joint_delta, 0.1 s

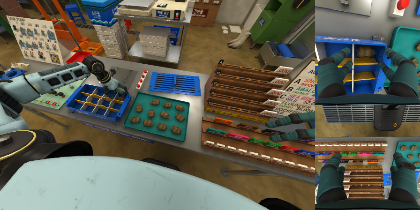R joints 109 90 -71 136 119 -115 -38, 283 -311 313, 0 0 -100, 0 100 0, 112, tips 19 -66 131, 19 66 131, -19 66 131, -19 -66 131. L joints 58 77 -71 104 -93 71 -59, 454 348 61, 9 -18 -98, 10 -98 19, 74, tips 19 45 131, 19 -45 131, -19 -45 131, -19 35 131. Torso joints 685. Base. Camera 125 19 572, 52 14 -84, 25 -97 0

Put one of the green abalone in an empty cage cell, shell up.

R500501500500499500498500i500500500m500500500r500500500 L500499500502499499504502t500500500i500498500m500499500r500521498 B500500500
